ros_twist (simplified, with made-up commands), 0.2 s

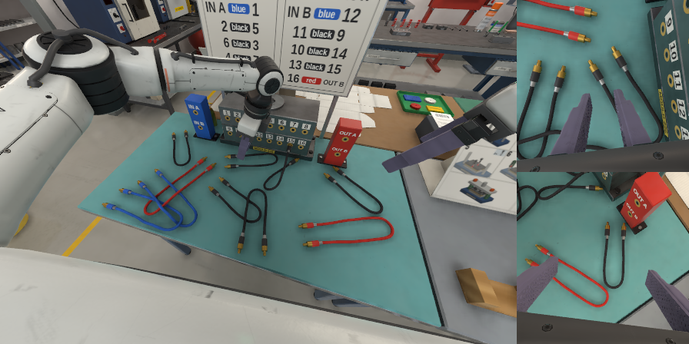R 446 -253 1107, 26 23 -94, 67 -75 0, 128. L 543 136 943, 3 27 -96, 99 -11 0, 33. Base. Head 10 52. Camera 144 13 1358, 61 11 -79, 17 -98 0

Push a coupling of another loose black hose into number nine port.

right_twist: {linear: {x: 0.000, y: 0.000, z: 0.000}, angular: {x: 0.00, y: 0.00, z: 0.00}}
right_gripper: {position: 0.128}
left_twist: {linear: {x: 0.008, y: 0.043, z: -0.015}, angular: {x: 0.03, y: 0.00, z: 0.62}}
left_gripper: {position: 0.033}
cmd_vel: {linear: {x: 0.000, y: 0.000}, angular: {z: 0.00}}
head: {pan: 0.00, tilt: 0.00}
